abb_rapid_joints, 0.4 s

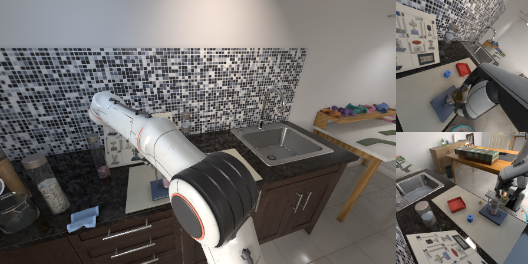R joints -31 18 74 -71 107 58, 630 190 197, 1 1 -100, 51 -86 0, 21, tips 22 36 177, 22 97 178, 9 62 105, -14 57 94, -30 55 85. Torso joints 430. Camera 31 137 618, 86 -20 -46, -23 -97 0
MoveAbsJ [-31.1,18.4,73.7,-70.6,106.6,58.3], vmax, fine, tool0;
g_MoveTo 21.4;
Set_thumb [21.7,36.5,176.7];
Set_index [21.7,96.8,178.4];
Set_middle [9.1,61.6,105.3];
Set_ring [-14.0,57.1,93.7];
Set_little [-29.9,55.1,84.7];
Set_torso [430.0];

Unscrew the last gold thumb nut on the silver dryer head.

MoveAbsJ [-31.4,23.8,66.5,-76.8,119.2,58.8], vmax, fine, tool0;
g_MoveTo 21.2;
Set_thumb [21.9,36.2,176.7];
Set_index [21.6,96.6,178.3];
Set_middle [9.1,61.7,104.8];
Set_ring [-14.0,56.7,94.1];
Set_little [-30.4,55.7,84.0];
